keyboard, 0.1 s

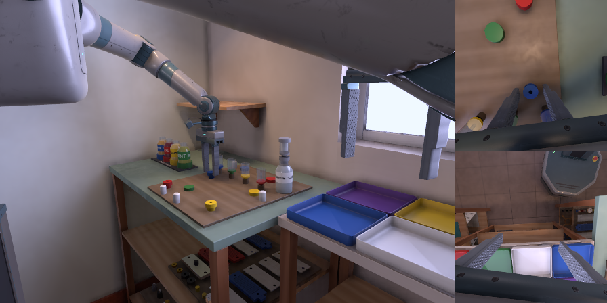R 242 122 441, 0 100 0, -43 0 90, 128. L -75 336 1100, 0 100 0, -61 0 79, 54. Base. Camera 374, -1 23 97, 100 3 0

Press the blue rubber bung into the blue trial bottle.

-
